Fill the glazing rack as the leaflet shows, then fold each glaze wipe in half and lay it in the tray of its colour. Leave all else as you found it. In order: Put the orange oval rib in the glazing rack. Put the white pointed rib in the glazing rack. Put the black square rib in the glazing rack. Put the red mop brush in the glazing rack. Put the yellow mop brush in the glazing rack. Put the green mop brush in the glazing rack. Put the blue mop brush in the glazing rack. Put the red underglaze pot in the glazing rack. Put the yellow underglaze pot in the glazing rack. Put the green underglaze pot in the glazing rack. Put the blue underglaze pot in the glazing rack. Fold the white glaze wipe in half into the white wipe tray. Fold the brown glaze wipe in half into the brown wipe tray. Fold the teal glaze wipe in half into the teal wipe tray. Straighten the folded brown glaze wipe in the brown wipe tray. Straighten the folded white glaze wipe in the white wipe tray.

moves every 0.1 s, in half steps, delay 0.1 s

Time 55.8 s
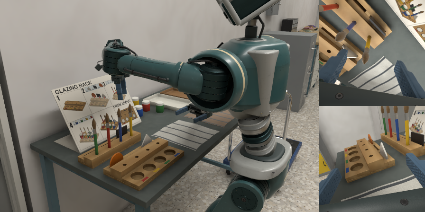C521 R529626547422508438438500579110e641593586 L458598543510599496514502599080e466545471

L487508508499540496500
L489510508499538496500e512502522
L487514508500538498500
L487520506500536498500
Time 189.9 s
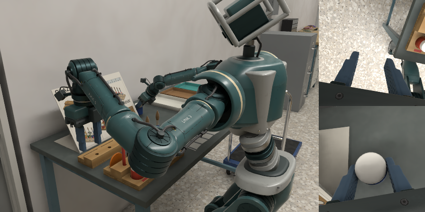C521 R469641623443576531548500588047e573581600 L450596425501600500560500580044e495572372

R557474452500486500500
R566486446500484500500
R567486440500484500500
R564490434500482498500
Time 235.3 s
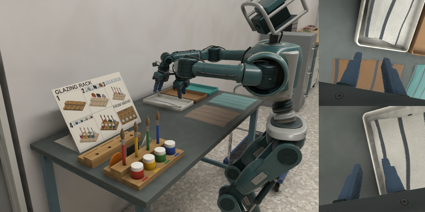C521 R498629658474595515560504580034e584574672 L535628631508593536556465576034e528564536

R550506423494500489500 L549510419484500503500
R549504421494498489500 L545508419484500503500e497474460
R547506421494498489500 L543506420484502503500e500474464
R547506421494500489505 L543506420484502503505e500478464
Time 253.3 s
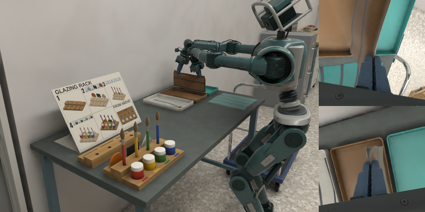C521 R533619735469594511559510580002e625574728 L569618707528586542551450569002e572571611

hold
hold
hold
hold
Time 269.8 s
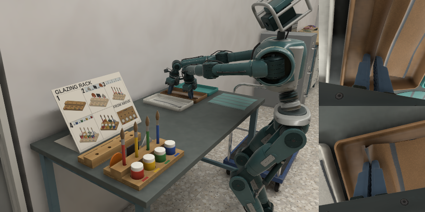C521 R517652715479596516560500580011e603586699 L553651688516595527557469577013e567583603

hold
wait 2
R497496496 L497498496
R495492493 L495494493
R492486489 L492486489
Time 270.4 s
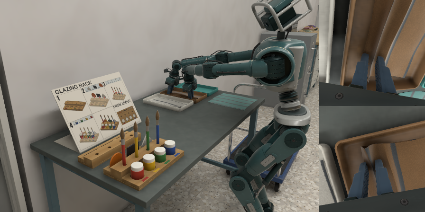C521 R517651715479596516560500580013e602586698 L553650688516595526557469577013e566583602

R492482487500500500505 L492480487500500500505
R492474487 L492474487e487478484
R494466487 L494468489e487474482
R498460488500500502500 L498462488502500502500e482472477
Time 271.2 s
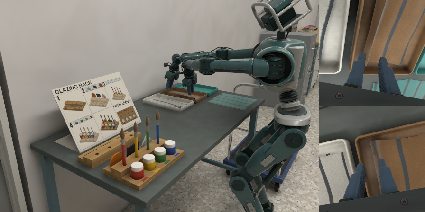C521 R516638710475595517560502580026e606580706 L553638683513594530556468576026e559574592

R511466492499500506500 L512464490505498505500
R511470492499500506500 L511468492505498503500
R507474495501500504504 L509474494504498501504
R505482495501500504500 L505482495502498502500
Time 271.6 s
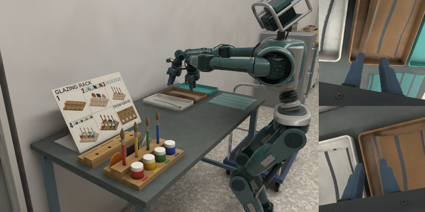C521 R519632708470594517559504580030e609577712 L555631681510593534556466576030e557570588

R503486495 L503486495502500502500
hold
L500498500500500500500
hold
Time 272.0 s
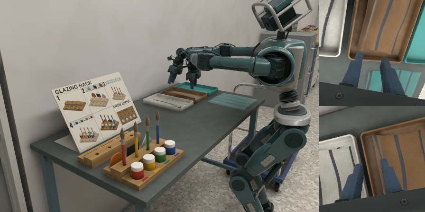C521 R519629707469594517559505580030e610577713 L556628680509593535556466575030e556568586

hold
R513502492500500498500 L512502490498500500500
R528502483497500496504 L525504480496500501504e496484489
R548502470497500492500 L543504466492500501500
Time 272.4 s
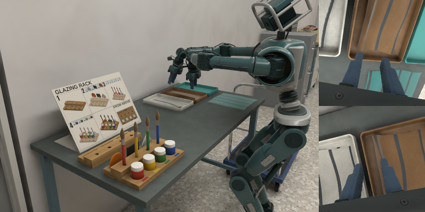C521 R521629706470594517560505580030e611577714 L557629679509593534556467576030e556567585

R560502457494500491500 L558504458489500504503
R567504452494500489500 L569506452487502504500
R571506451494500489500 L571506451486502502500e500472488
R575506451494500487500e522498523 L572506449486502502500e501472494
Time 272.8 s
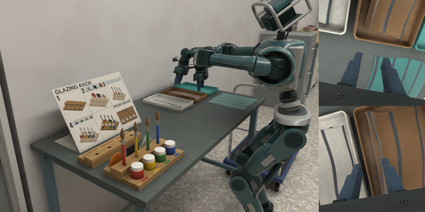C521 R533630698476596513560504580034e617578720 L569629670507596527557474578033e555562582

R576506448494500487504 L574506449486500502500e502474498
R572504449494500487500 L576506448486500502500e505476503
R572510449494500487500 L574508449486502502504e508478509
R574508449492500487500 L574506449486502502500
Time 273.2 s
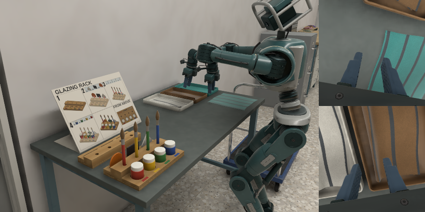C521 R549631687484598509560502580038e621578724 L585631660505598518558483580033e556557582

R574504449492500489500 L572502447486502502505
R574506449494500489500 L572504447487502504500
R574508449494500487504 L574504447487500504500
R573506451494500487500 L573504451486500502500e518482531
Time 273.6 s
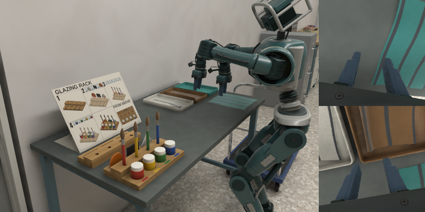C521 R562633678491599505560501580038e623580725 L598632650503599510559491580039e558554585

R569506454494498489500 L567504454486502502500
R555504464496498490500 L551502465490502502500
R536502476497500492500 L536502476494500501504
R518502487 L518502487
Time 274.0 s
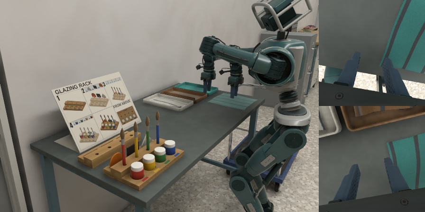C521 R576634669498600502560500580042e625582726 L612632641500600501560499580039e561551591

hold
R500500502500500500503 L500500500498500498497
hold
R500500500500500500495 L500500500500500500500
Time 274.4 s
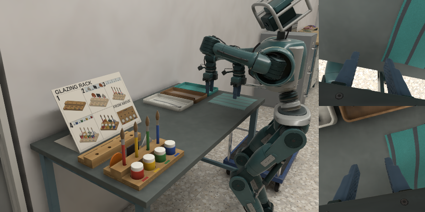C521 R579634667500600501560499580045e625582726 L614633639500600499559500581040e562551592

hold
hold
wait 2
B500498500
B499496500
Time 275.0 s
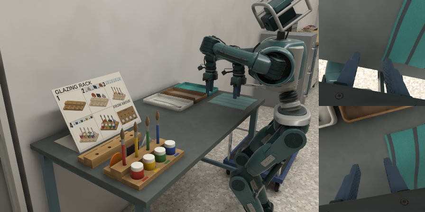C521 R579634667500600501560499580040e625582726 L614633639500600499559500581040e562551592

B498494500
B497492500
B497491500
B498491500
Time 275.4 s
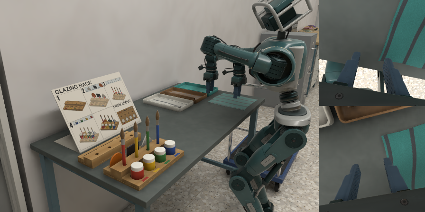C521 R580634669500600501560499580040e626582728 L616633641500600500559500581040e563551594

B498491500
L500500500 B498491500
B497492500
B498493500
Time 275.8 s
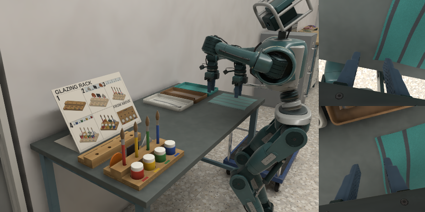C521 R582634672500600501560499580040e628582731 L618633644500600499559500581040e566551597

B499495500
hold
hold
hold
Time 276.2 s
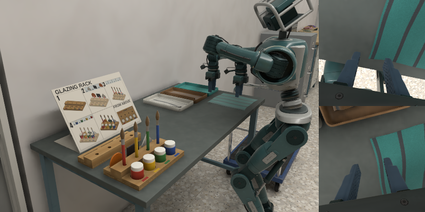C521 R584634674500600501560499580040e630582733 L619633646500600499559500581040e567551599

hold
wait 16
B500500498
B500500488
B500501471
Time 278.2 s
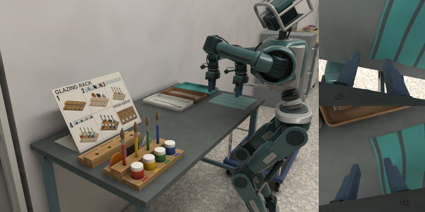C521 R584634674500600501560499580040e630582733 L619633646500600500559500580040e567551599

B500501453
B500501443
B500501443
B501502452
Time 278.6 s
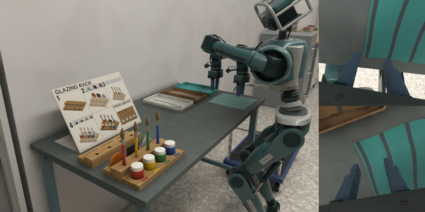C521 R591634683500600501569499572040e644582736 L623633651500600499568500573040e566551611

B501501468
hold
hold
hold
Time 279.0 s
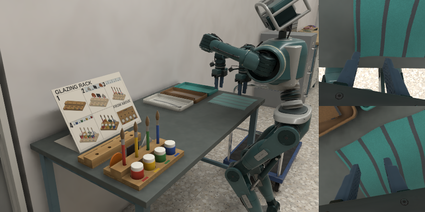C521 R598634690500600501576499565040e656582738 L627633655500600499575500566040e566551621

hold
hold
R503504506500498500500 L505504507500498500500
R506510509500494500500 L511508514500494500500
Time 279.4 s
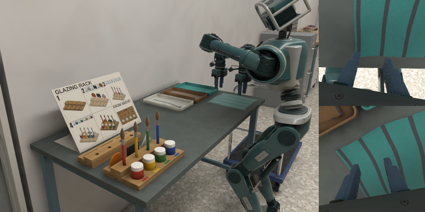C521 R598634690500600501576499565040e656582738 L627633655500600499575500566040e566551620

R509518517500490500500 L520512525500492500500
R514522520500486500500 L526516532500490500500
R516524524500484500500 L529520538500488500500
R517524528500484500500 L529522540500486500500
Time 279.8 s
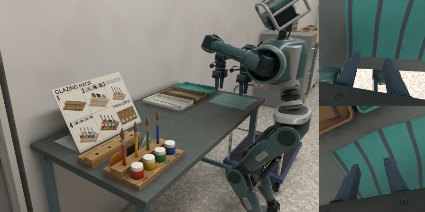C521 R600637693500600501571499570040e659583739 L630635659500600499572500570040e569553625

R517526528500484500500 L531524539500486500500
R518528523500486500500 L531526539500486500500
R515532518500488500500 L529530538502486500500
R510536512500492500500 L524532532502488500500
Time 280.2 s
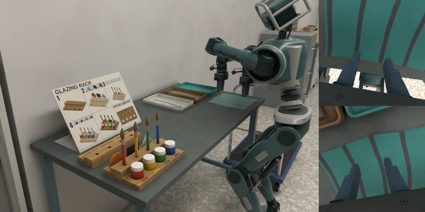C521 R603643698500600501563499578040e665585741 L637640668500600499564501577040e576558633

R503538508 L514538520502492500500
R501534504 L506544509e503546508
R500528500 L502538502e494552501
R500518498 L500528500500500500500e496540499
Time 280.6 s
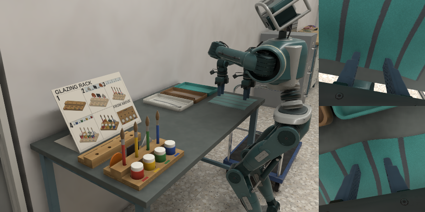C521 R605651700500600501560499580040e667588740 L640649672500600500559500580040e580568637

R500510498 L500514500e498518500
hold
hold
hold
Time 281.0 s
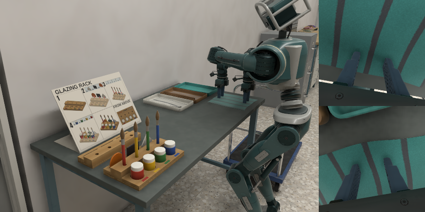C521 R605653700500600501560499580040e667589740 L640652672500600500559500580040e580570637

L500502500
R500508500 L500508500
R500514500 L500514500
R500514500 L500512500
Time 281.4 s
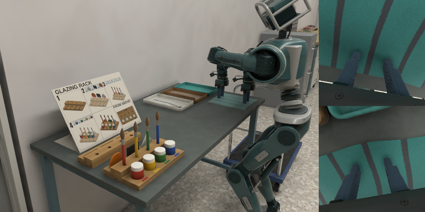C521 R605654700500600501560499580040e667589740 L640653672500600500559500580040e580571637

R500508500 L500508500
R500508500 L500506500
L500508500
hold
R500506500 L500506500
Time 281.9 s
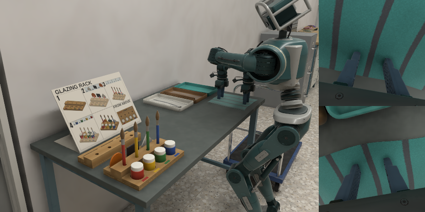C521 R605655700500600501560499580040e667590740 L640654672500600500560500580040e580572637

hold
L500504500
hold
hold
R500504500
hold
hold
R500506500500500500494 L500506500500500500495
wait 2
L500504500
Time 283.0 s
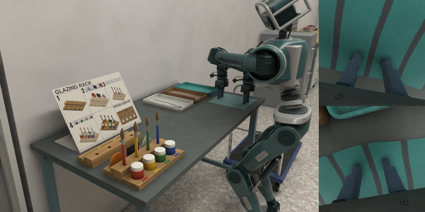C521 R605655700500600501560499580035e667590740 L640654672500600500560500580036e580572637

R500506500500500500496 L500504500500500500495
L500506500
hold
hold
R500506502500500500495 L500506500500500500495
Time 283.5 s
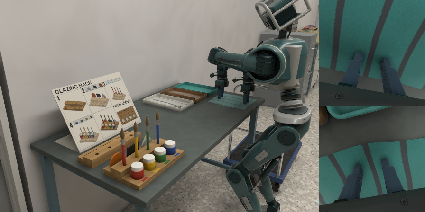C521 R605655700500600501560499580032e667590740 L640654672500600500560500580032e580572637

hold
hold
hold
R502506502500500498494 L498504500500500500495
hold
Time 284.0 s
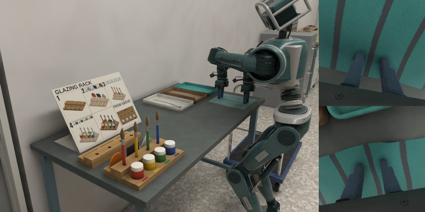C521 R605655700500600501560499580028e667590740 L640654672500600500560500580028e580572637

L500506500
R502506502500500500500
R502506502500500500496 L498506500500500500495
hold
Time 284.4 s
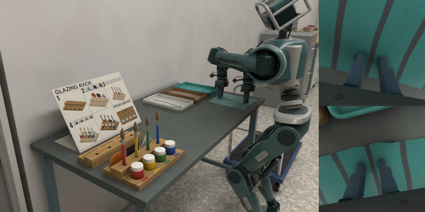C521 R605655700499600501560500580020e667590740 L640654672500600500560500580020e580572637

hold
R502508502
R502508502500500498494 L500504500500500500495
L500506500
R500506502
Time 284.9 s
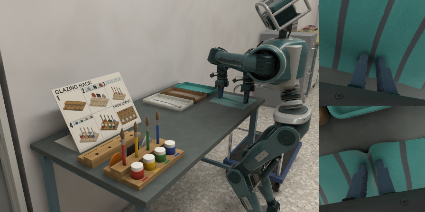C521 R605655700499600501560500580016e667590740 L640654672500600500560500580016e580572637

hold
R502506502500500500495 L500506500500500500495
hold
hold
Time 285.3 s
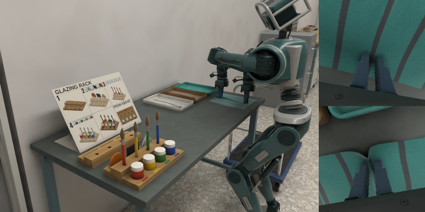C521 R605655699499600501559500580012e667590740 L640654672500600500560500580012e580572637

hold
R502508502500502498497 L500504500500498500497
L500506500500498500505
L498506500500500500490
R502506502
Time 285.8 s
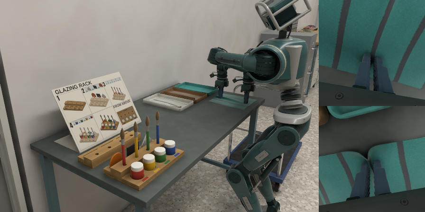C521 R605655699499600500560500580009e667590740 L640654672500600500559500581008e580572637

R502506502500500500497 L500506502500500500507
hold
R500506502500500498504
R500508502
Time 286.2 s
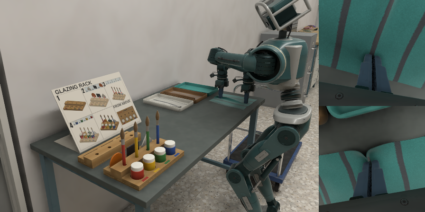C521 R605655700499600500560500580003e667590740 L640654672500600500559500581003e580572637

R500506502500500500495 L498506498498500500495
hold
hold
hold
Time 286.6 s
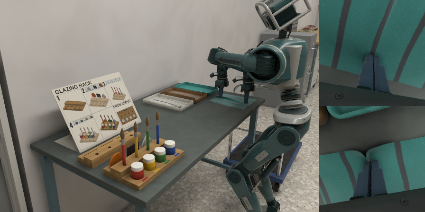C521 R605655700499600500560500580002e668590740 L640654672500600499559500581000e580572637

L498506500500500500500
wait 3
L500496500
L500492500500500500516e495508497
L500488500e493508495
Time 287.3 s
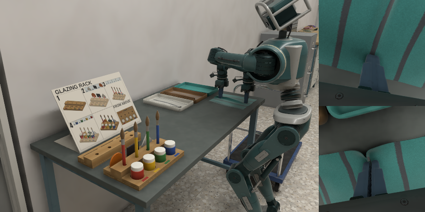C521 R605655700500600500560500580002e668590740 L640653672500600499559500581000e580572637

L500488500500500500530
hold
hold
hold
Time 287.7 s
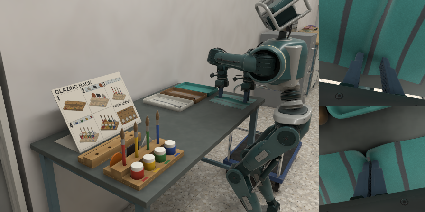C521 R605655700499600500560500580002e668590740 L640651672500600500559500581032e579572636

L498500500500500500512
hold
hold
hold
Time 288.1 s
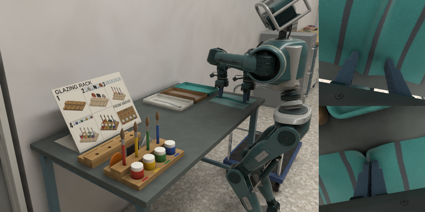C521 R605655700499600500560500580002e668590740 L640651672500600500559500581044e579572636

L500502500
L500504500
L500506500
hold
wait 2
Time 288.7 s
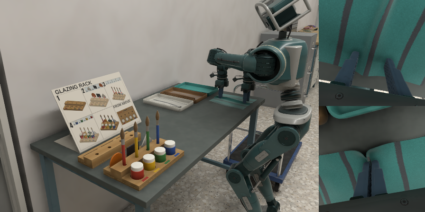C521 R605655700499600500560500580002e668590740 L640652672500600500559500581044e579573636

L500506502
L500514502
L500516500
L500512500
L500512500
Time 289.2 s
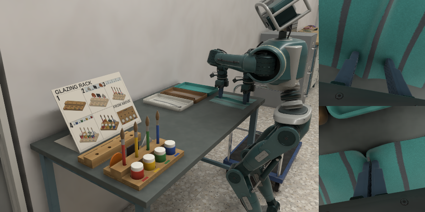C521 R605655700499600500560500580002e668590740 L640654672500600500559500581044e579574636

R500508502 L500510500
L500508500
L500506500
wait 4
L500506500500500500496
hold
hold
hold
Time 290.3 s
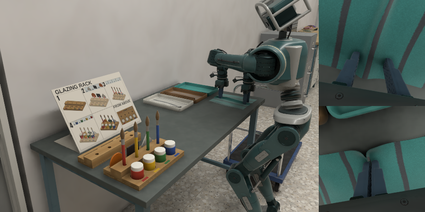C521 R605655700499600500560500580002e668590740 L640654672500600500559500581041e579574636

L500506500500500500496
L500508500500500500496
hold
L500506500
L500506500500500500495
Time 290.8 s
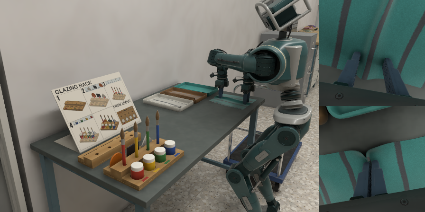C521 R605655700499600500560500580002e668590740 L640654672500600500559500580039e579574636

hold
hold
hold
L498506500500500500496
hold
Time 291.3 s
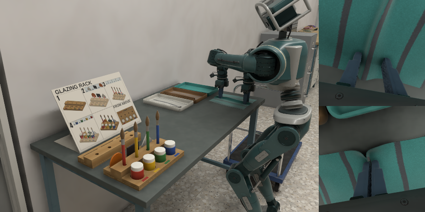C521 R605655700499600500560500580002e668590740 L640654672500600500559500580032e579574636

hold
hold
L500508500500500500496
hold
hold
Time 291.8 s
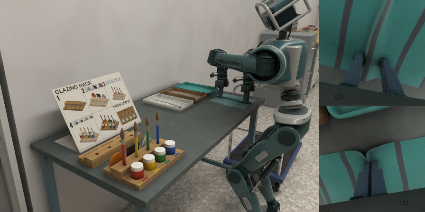C521 R605655700499600500560500580002e668590740 L640654672500600500559500580029e579574636

L500506500
L500506500500500500495
hold
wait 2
L500506500500500500495
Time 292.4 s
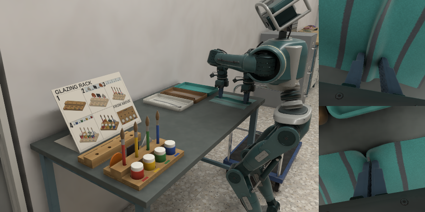C521 R605655700499600500560500580002e668590740 L640654672500600500559500580026e579574636

hold
hold
hold
L500508500500500498495
hold
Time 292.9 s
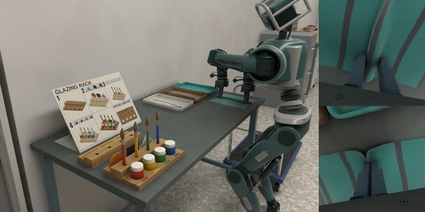C521 R605655700499600500560500580002e668590740 L640654672500600500560500580019e579574636

L498506500
hold
L500506502500500500495
hold
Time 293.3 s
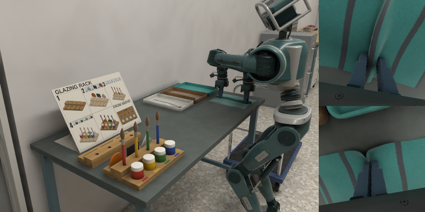C521 R605655700499600500560500580002e668590740 L640654672501600500560500580018e579574636

hold
L500506502500498500500
L500508502500498500495
hold
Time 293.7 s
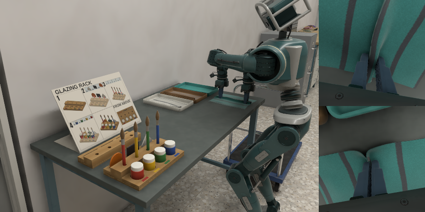C521 R605655700499600500560500580002e668590740 L640654672500600500559500581013e579574636

L498506500500500500500
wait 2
L500506500500500500490
hold
L500508500500500500495
